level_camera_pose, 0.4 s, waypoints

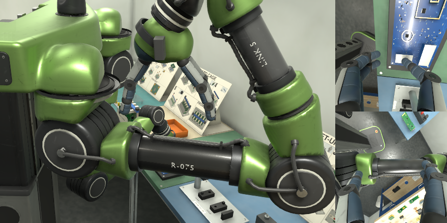R 13 229 539, 11 99 8, 99 -9 -14, 126, tips 0 -74 146, 12 74 147, -12 74 147. L 20 764 1206, -8 100 -3, 90 8 44, 46, tips 0 32 145, 12 -32 147, -12 -31 147. Base. Camera 1661, 2 40 92, 100 -6 0
R503557385511599508599491486126t500500500i500500500m500500500 L505691552492600497590508544046t500500500i500500500m500500500 B500500500

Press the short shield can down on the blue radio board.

R504557385511599508599490486126t500501500 L505688551491600496589510544048t500502501m500499500
